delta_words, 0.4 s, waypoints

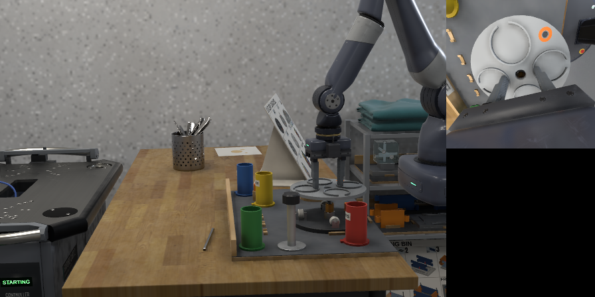R 266 424 1694, 0 100 0, 97 0 23, 58. Base. Camera 534, -1 19 98, 100 3 0

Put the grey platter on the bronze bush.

R up 1 near 27 cw 9 close 8
